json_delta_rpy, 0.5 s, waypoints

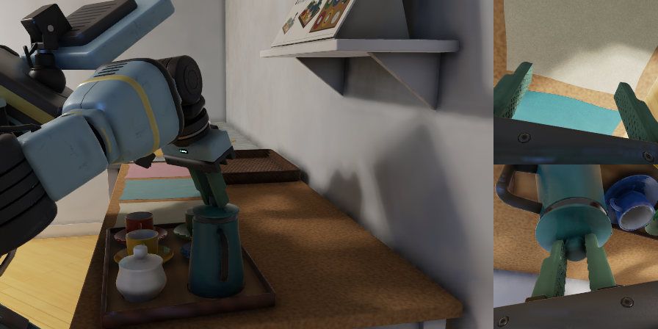R 450 -278 168, 33 27 -90, -64 77 0, 20. L 392 236 132, 0 0 -100, -100 0 0, 86. Base. Camera 352 -1037 378, 19 96 -20, 98 -20 0

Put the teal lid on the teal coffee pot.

{"right": {"position": {"x": -1.2, "y": 0.6, "z": -10.7}, "grip": 0.14}, "left": {"position": {"x": 0.1, "y": 0.4, "z": 0.3}, "rotation": {"roll": -0.1, "pitch": 0.0, "yaw": 0.0}}, "base": {"forward": -0.2, "left": -0.1, "turn_left": 0.0}}
